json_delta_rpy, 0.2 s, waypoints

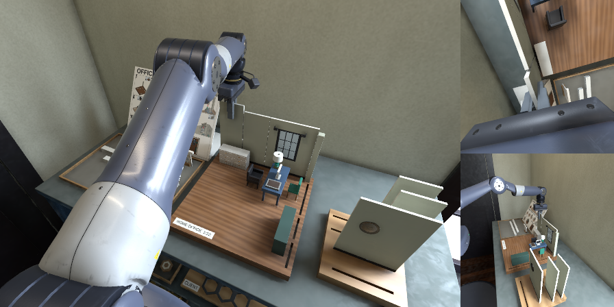R 735 104 222, 0 0 -100, -100 4 0, 5. Base. Camera 62 -156 660, 71 28 -65, 37 -93 1

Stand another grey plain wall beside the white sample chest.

{"arm": {"position": {"x": -1.3, "y": 0.1, "z": -3.0}, "rotation": {"roll": 0.2, "pitch": 0.1, "yaw": 0.2}, "grip": 0.00}, "base": {"forward": 0.0, "left": 0.1, "turn_left": 0.0}}
